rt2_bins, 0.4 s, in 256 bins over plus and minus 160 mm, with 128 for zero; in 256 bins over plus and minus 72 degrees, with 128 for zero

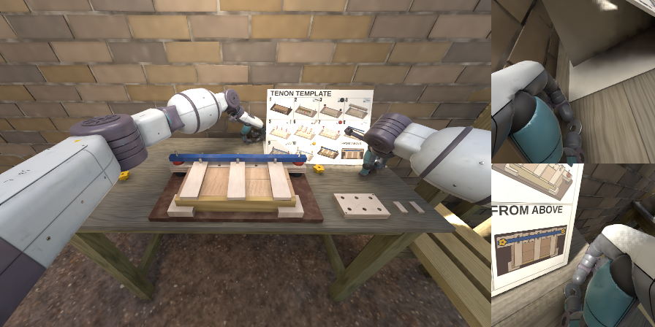R 835 -393 0, 3 -3 -100, 65 -76 4, 10, tips 24 35 133, 26 76 135, 9 54 91. L 1010 85 0, 11 -1 -99, -40 91 -5, 9, tips 24 -35 133, 26 -76 135, 8 -54 91. Camera 264 13 421, 79 12 -60, 15 -99 0

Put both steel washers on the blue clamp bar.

0 128 128 137 128 128 128 255 128 129 128 128 127 129 128 128 125 128 129 137 128 128 128 255 128 127 128 129 129 128 129 128 125
